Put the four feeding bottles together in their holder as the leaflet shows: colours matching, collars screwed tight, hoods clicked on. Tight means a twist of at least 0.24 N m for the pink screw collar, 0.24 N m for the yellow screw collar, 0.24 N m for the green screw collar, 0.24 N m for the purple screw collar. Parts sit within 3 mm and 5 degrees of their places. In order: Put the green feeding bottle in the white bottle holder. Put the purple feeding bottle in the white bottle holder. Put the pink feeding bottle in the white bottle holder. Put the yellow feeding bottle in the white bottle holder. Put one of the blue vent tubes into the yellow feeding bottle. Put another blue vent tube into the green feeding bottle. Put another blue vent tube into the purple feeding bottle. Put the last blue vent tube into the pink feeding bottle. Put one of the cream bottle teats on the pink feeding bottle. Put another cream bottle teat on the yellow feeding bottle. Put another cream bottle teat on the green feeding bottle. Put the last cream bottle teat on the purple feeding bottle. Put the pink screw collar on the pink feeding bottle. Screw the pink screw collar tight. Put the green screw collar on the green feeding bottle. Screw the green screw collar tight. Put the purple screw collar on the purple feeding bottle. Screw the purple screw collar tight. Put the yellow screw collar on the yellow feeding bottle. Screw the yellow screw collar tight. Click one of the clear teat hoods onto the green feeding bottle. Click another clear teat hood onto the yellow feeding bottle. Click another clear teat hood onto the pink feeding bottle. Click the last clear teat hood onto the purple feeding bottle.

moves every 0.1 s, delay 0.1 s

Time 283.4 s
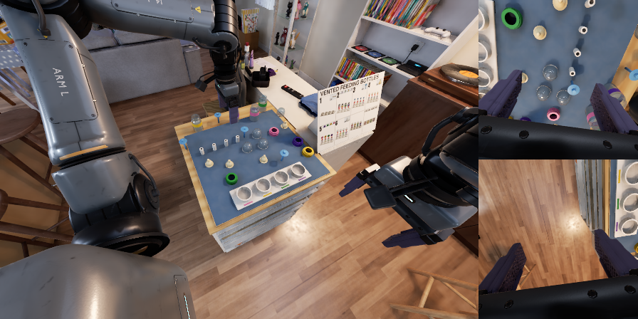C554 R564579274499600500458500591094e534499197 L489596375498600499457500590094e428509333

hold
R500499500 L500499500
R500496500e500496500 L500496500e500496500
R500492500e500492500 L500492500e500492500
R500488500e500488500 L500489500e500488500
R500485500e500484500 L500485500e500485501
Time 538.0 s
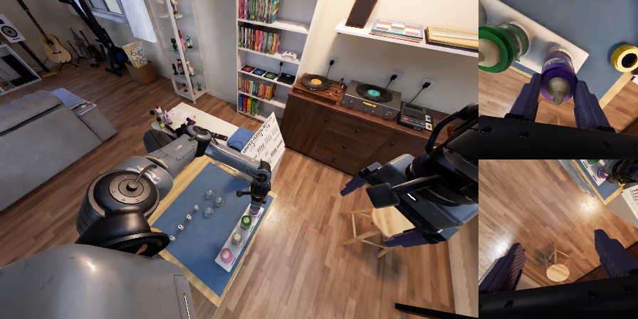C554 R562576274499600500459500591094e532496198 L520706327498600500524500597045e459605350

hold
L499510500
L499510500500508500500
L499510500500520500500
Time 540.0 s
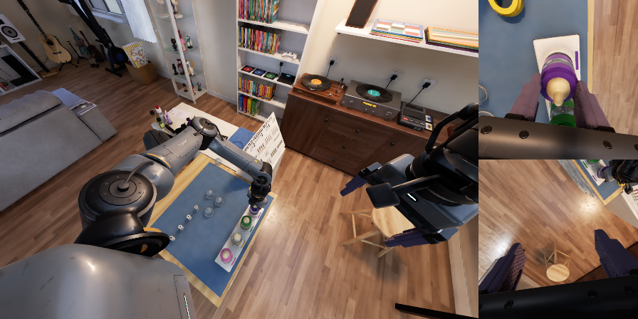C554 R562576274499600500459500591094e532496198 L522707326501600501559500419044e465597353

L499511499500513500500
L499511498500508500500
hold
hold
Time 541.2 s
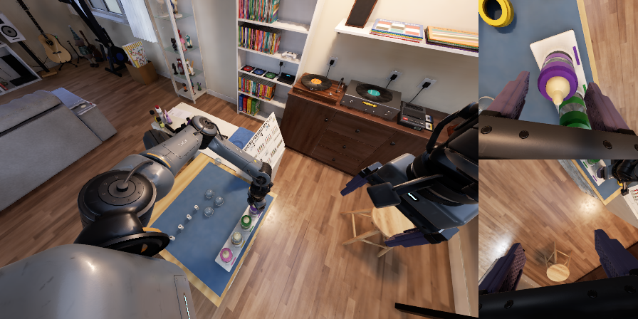C554 R562576274499600500459500591094e532496198 L521706325501600501548500412075e465597353

L501475502500500499500
L500470505501500498500
L501472511502500497500
L501479516502500497500
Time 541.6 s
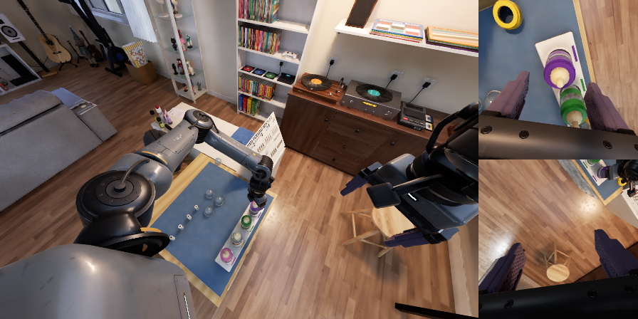C554 R562576274499600500459500591094e532496198 L522693328505600503548500412075e460590356

L501489523502500496500
L502500529502500495500
L502512534503500494500
L502522536504500493500
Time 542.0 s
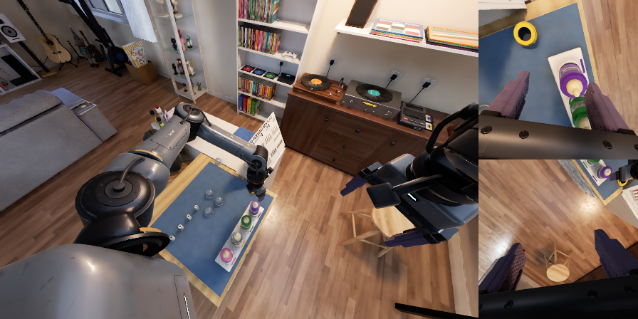C554 R562576274499600500459500591094e532496198 L522691338511599506548500412075e455588358

L501531535504500492500
L502535533505500491500e493508498
L501538529505500492500
L501538523504500493500
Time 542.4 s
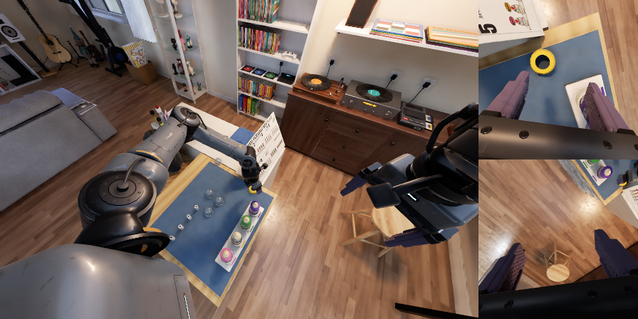C554 R562576274499600500459500591094e532496198 L523705353522597512548500412075e450590357

L500535516503500494500
L500528510503500495500
L501522506502500496500
L501517504
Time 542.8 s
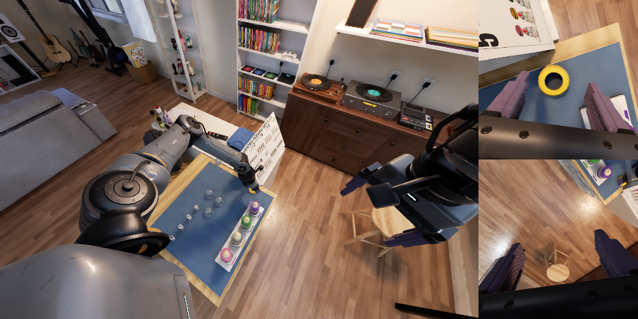C554 R562576274499600500459500591094e532496198 L523720360530594517548500412075e452599354

L501512503
L500509501
L500505500
hold
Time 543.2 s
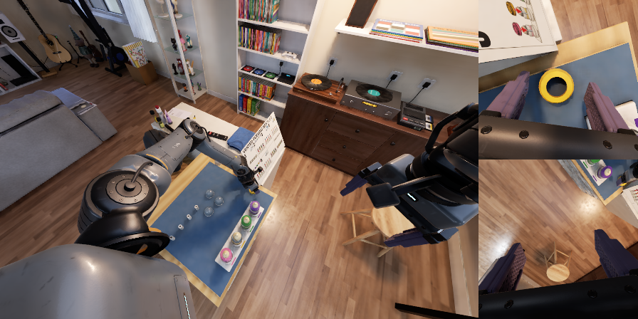C554 R562576274499600500459500591094e532496198 L524724361530594517548500412075e453601353

hold
hold
L500501500
L500503500
L500505500
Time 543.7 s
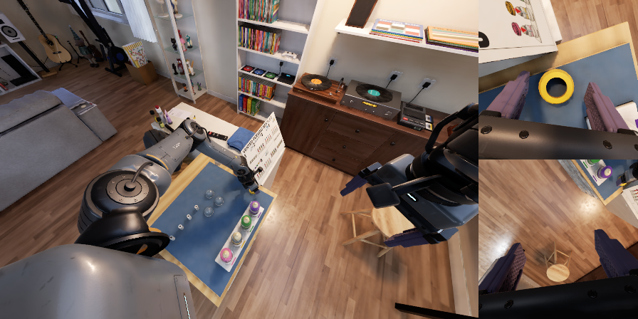C554 R562576274499600500459500591094e532496198 L524725361531594517548500412075e454602353

L500506500
L500506500
L500505500
L500505500
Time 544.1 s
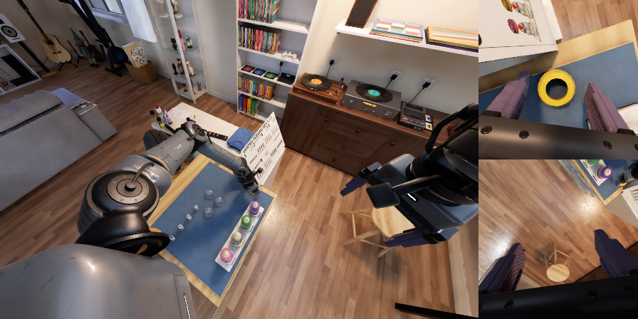C554 R562576274499600500459500591094e532496198 L524727361531594517548500412075e454603352

L500506500
L500506500
L500505501
L500505501
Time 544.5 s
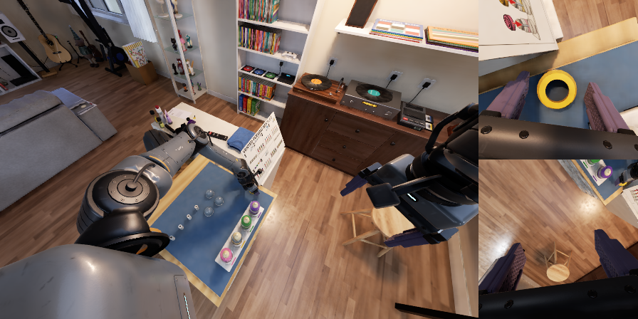C554 R562576274499600500459500591094e532496198 L524729361531594517548500412075e455604351

L500506499
L500506499
hold
L500501501
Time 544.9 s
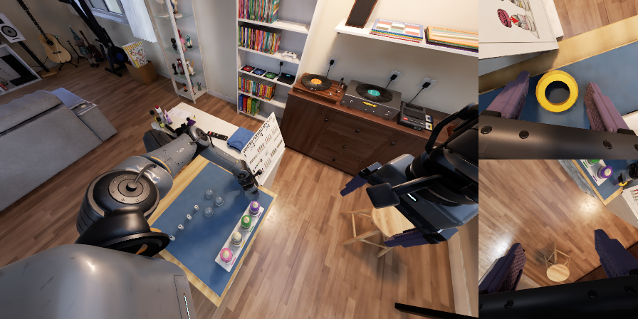C554 R562576274499600500459500591094e532496198 L524732361531594517548500412075e457606350

hold
hold
L500500500500500500467
hold
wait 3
